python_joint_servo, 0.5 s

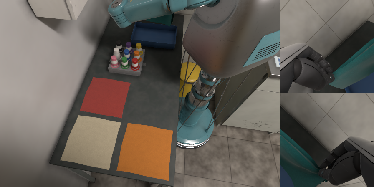R joints 41 -13 -59 83 -11 -114 84, 433 48 254, -1 0 -100, 84 -55 -1, 0, tips 16 41 123, 20 54 124, 3 49 124. L joints 52 43 -57 91 58 -57 7, 537 206 256, 0 0 -100, -84 54 0, 2, tips 16 -46 122, 20 -60 125, 4 -66 123. Torso joints 483. Base. Camera -425 640 885, 49 -22 -84, -41 -91 0
right.servo_j([0.709, -0.227, -1.026, 1.447, -0.193, -1.995, 1.468])
right.gripper.move(0.000)
right.move_thumb(0.016, 0.041, 0.123)
right.move_index(0.020, 0.054, 0.124)
right.move_middle(0.003, 0.049, 0.124)
left.servo_j([0.912, 0.749, -0.989, 1.587, 1.012, -1.002, 0.123])
left.gripper.move(0.002)
left.move_thumb(0.016, -0.046, 0.122)
left.move_index(0.020, -0.060, 0.125)
left.move_middle(0.004, -0.066, 0.123)
torso.move(0.483)
base.move(0.000, 0.000, 0.000)

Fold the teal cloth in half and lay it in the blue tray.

right.move_thumb(0.018, 0.057, 0.116)
right.move_index(0.020, 0.043, 0.120)
right.move_middle(0.004, 0.043, 0.121)
left.gripper.move(0.000)
left.move_thumb(0.018, -0.058, 0.116)
left.move_index(0.020, -0.048, 0.120)
